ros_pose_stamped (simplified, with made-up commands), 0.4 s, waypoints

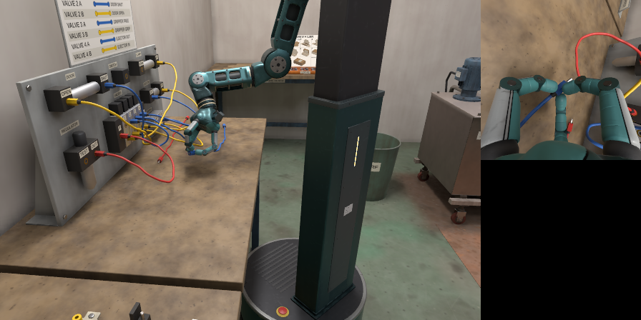R 159 388 878, -24 66 -71, 70 62 34, 12, tips 0 -15 136, 10 6 133, -14 8 136. Base. Camera -689 864 1290, 71 -56 -42, -63 -78 -2
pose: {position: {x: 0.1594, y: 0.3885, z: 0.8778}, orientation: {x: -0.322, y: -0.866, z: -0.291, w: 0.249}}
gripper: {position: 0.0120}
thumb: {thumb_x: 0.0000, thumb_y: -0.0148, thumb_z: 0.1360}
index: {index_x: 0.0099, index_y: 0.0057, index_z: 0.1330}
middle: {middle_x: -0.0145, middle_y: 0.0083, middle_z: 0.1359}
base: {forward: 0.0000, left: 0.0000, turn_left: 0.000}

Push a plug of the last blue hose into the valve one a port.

pose: {position: {x: 0.2169, y: 0.4042, z: 0.9348}, orientation: {x: -0.492, y: -0.751, z: -0.363, w: 0.249}}
gripper: {position: 0.0000}
thumb: {thumb_x: 0.0000, thumb_y: -0.0115, thumb_z: 0.1341}
index: {index_x: 0.0100, index_y: 0.0053, index_z: 0.1331}
middle: {middle_x: -0.0102, middle_y: 0.0052, middle_z: 0.1332}
base: {forward: -0.0001, left: 0.0000, turn_left: 0.000}
